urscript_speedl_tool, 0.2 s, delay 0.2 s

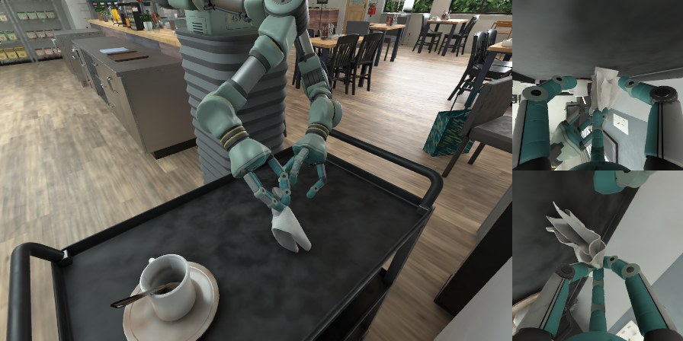R 40 354 385, 55 63 -54, 36 -77 -53, 1, tips 0 -6 148, 9 6 148, -7 6 148. L 94 401 498, -42 53 -74, 88 43 -20, 70, tips 0 43 146, 37 -22 147, -37 -22 146. Camera 1279, -1 57 82, 100 2 0

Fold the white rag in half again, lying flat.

speedl(in_tool([-0.023, -0.051, -0.028, 0.00, 0.00, 0.00]), a=5) # right
rq_move(186) # right
set_thumb([0.000, 0.000, 0.000]) # right
set_index([0.000, 0.000, 0.000]) # right
set_middle([0.000, 0.000, 0.000]) # right
speedl(in_tool([-0.001, 0.001, 0.004, 0.00, 0.00, 0.00]), a=5) # left
rq_move(129) # left
set_thumb([0.000, 0.000, 0.000]) # left
set_index([0.000, 0.000, 0.000]) # left
set_middle([0.000, 0.000, 0.000]) # left
